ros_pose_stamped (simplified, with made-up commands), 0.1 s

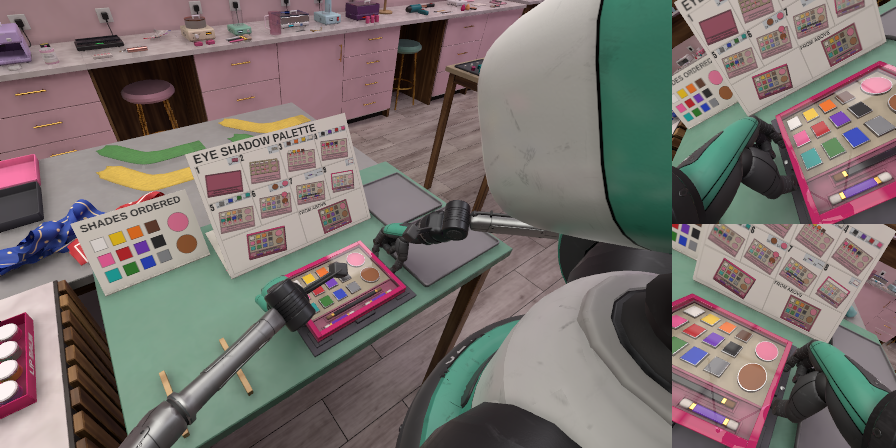R 414 -285 31, 6 26 -96, 99 -12 2, 27, tips 13 18 124, 14 78 125, 6 43 73, -10 40 65, -21 39 58. L 442 -37 26, -1 -22 -98, -99 11 -1, 27, tips 15 -18 124, 15 -76 125, 6 -44 74, -10 -40 66, -22 -39 59. Base. Camera 60 199 658, 56 -51 -66, -65 -76 3
right_pose: {position: {x: 0.4136, y: -0.2850, z: 0.0305}, orientation: {x: -0.741, y: -0.657, z: -0.110, w: 0.081}}
right_gripper: {position: 0.0271}
right_thumb: {thumb_x: 0.0129, thumb_y: 0.0184, thumb_z: 0.1243}
right_index: {index_x: 0.0140, index_y: 0.0777, index_z: 0.1254}
right_middle: {middle_x: 0.0064, middle_y: 0.0433, middle_z: 0.0733}
right_ring: {ring_x: -0.0095, ring_y: 0.0402, ring_z: 0.0646}
right_little: {little_x: -0.0215, little_y: 0.0390, little_z: 0.0585}
left_pose: {position: {x: 0.4424, y: -0.0368, z: 0.0262}, orientation: {x: 0.663, y: -0.740, z: 0.078, w: 0.077}}
left_gripper: {position: 0.0269}
left_thumb: {thumb_x: 0.0154, thumb_y: -0.0178, thumb_z: 0.1243}
left_index: {index_x: 0.0153, index_y: -0.0757, index_z: 0.1248}
left_middle: {middle_x: 0.0063, middle_y: -0.0435, middle_z: 0.0741}
left_ring: {ring_x: -0.0102, ring_y: -0.0400, ring_z: 0.0659}
left_little: {little_x: -0.0216, little_y: -0.0392, little_z: 0.0593}
base: {forward: 0.0000, left: 0.0000, turn_left: 0.000}

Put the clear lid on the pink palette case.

right_pose: {position: {x: 0.4133, y: -0.2805, z: 0.0312}, orientation: {x: -0.740, y: -0.659, z: -0.111, w: 0.083}}
right_gripper: {position: 0.0255}
right_thumb: {thumb_x: 0.0160, thumb_y: 0.0188, thumb_z: 0.1247}
right_index: {index_x: 0.0153, index_y: 0.0747, index_z: 0.1255}
right_middle: {middle_x: 0.0064, middle_y: 0.0435, middle_z: 0.0727}
right_ring: {ring_x: -0.0095, ring_y: 0.0402, ring_z: 0.0647}
right_little: {little_x: -0.0213, little_y: 0.0391, little_z: 0.0586}
left_pose: {position: {x: 0.4422, y: -0.0405, z: 0.0269}, orientation: {x: 0.664, y: -0.739, z: 0.080, w: 0.078}}
left_gripper: {position: 0.0247}
left_thumb: {thumb_x: 0.0220, thumb_y: -0.0196, thumb_z: 0.1243}
left_index: {index_x: 0.0153, index_y: -0.0767, index_z: 0.1258}
left_middle: {middle_x: 0.0062, middle_y: -0.0436, middle_z: 0.0742}
left_ring: {ring_x: -0.0103, ring_y: -0.0399, ring_z: 0.0659}
left_little: {little_x: -0.0214, little_y: -0.0392, little_z: 0.0594}
base: {forward: 0.0000, left: 0.0002, turn_left: 0.000}
